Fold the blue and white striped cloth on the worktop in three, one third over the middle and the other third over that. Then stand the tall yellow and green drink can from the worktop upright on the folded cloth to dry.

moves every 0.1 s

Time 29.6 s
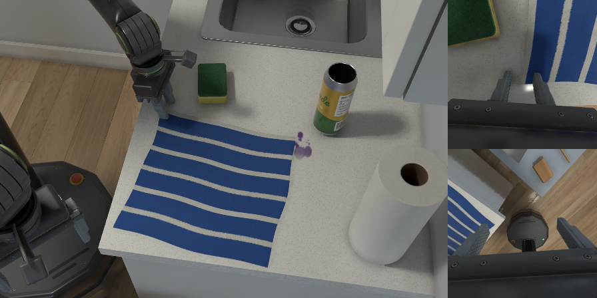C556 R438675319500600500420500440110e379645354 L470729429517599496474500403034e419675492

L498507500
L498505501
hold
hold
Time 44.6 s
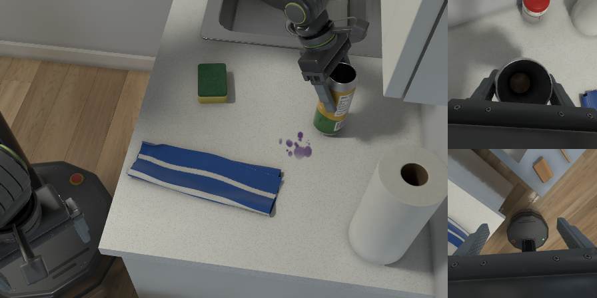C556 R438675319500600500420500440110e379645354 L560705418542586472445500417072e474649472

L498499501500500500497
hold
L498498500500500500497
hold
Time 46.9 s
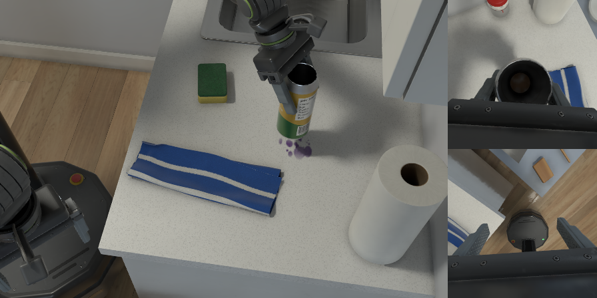C556 R438675319500600500420500440110e379645354 L536692404540586469438500421065e468653479

L455499477500504500500
L455499476500505500500
L456499476500505501500
L456499476500505501500
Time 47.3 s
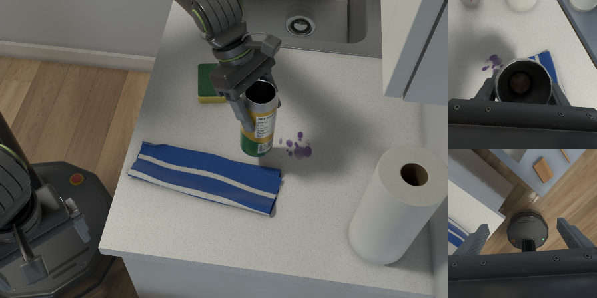C556 R438675319500600500420500440110e379645354 L517692394537587467433500425065e460662474

L456500476500505500500
L460506479500504500500
L466512482500503500500
L477519488
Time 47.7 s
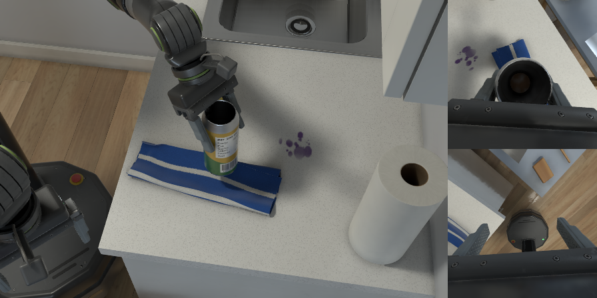C556 R438675319500600500420500440110e379645354 L500695384535587464429500430065e448673465

L488523494
L495519499
L497512500
L498506501
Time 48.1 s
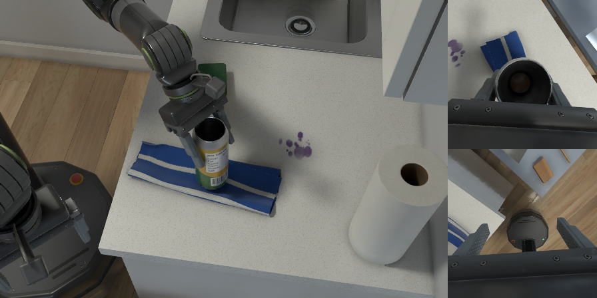C556 R439675319500600500420500440110e379645354 L497704383535587464429500430065e441676463

hold
hold
L499499500
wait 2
L499499500
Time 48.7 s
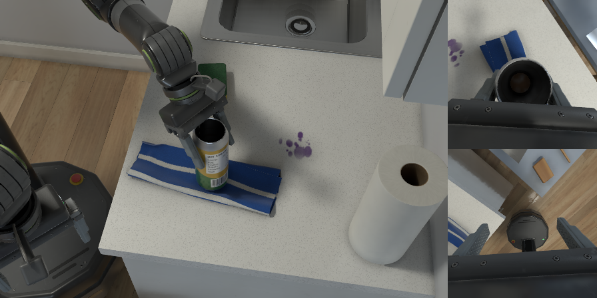C556 R438675319500600500420500440110e379645354 L497704383535587464429500430065e441676463

L500499500
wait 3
L498500500500500500520
hold
hold
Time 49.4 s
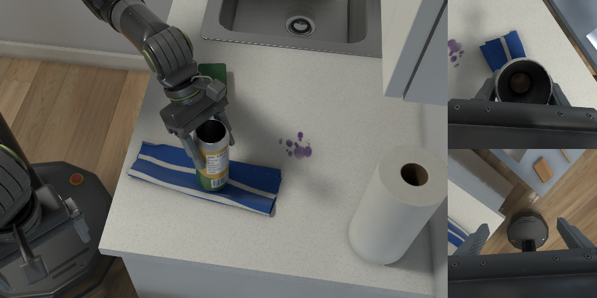C556 R438675319500600500420500440110e379645354 L497704383535587464429500430065e441676463

hold
hold
hold
hold
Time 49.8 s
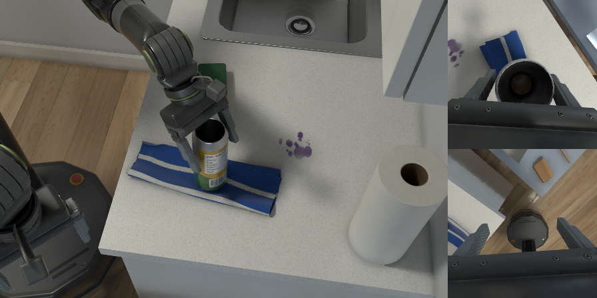C556 R438675319500600500420500440110e379645354 L497704383535587464429500430085e441676463

hold
L497494502500500500520
L495486504
L492477507500500500510
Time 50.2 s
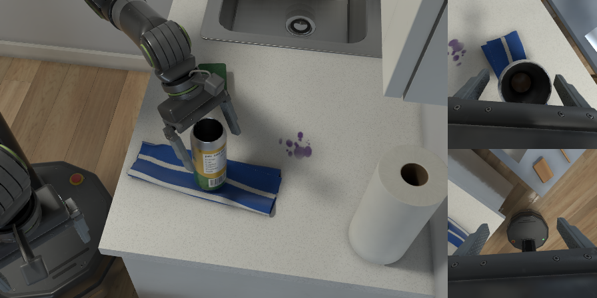C556 R438675319500600500420500440110e379645354 L496700384535587464429500430109e442676464

L490471510
L489466511
L488462512
L486460512
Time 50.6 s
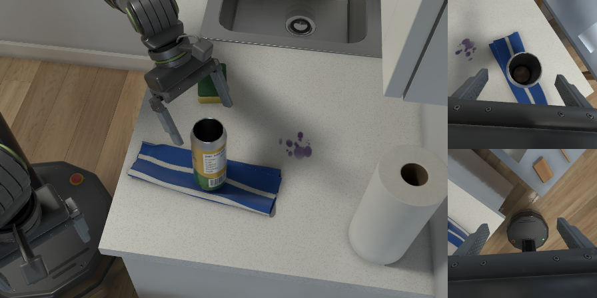C556 R438675319500600500420500440110e379645354 L491685389535587464429500430109e447673468

L486460512
L488466510
L491475508
L494484505
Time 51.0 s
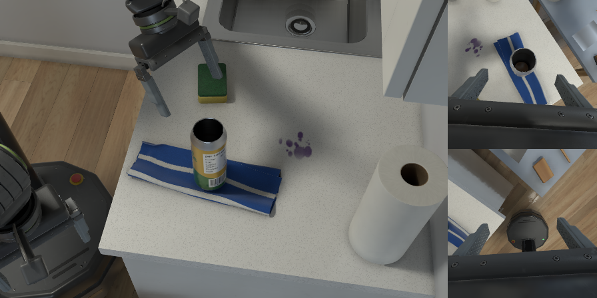C556 R438675319500600500420500440110e379645354 L487672393535587464429500430109e455667471

L497492502
hold
hold
hold
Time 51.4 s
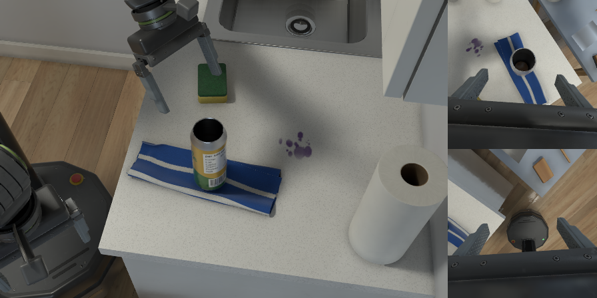C556 R438675319500600500420500440110e379645354 L487671393535587464429500430109e457666471

hold
hold
hold
hold
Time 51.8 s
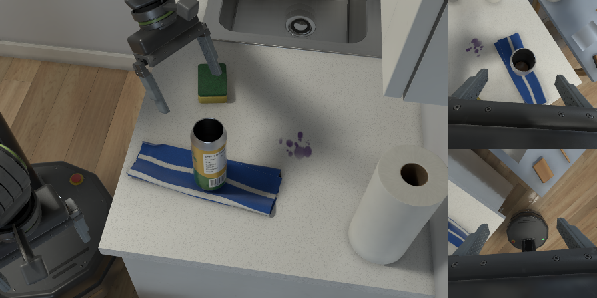C556 R438675319500600500420500440110e379645354 L487671393535587464429500430109e457666471

done
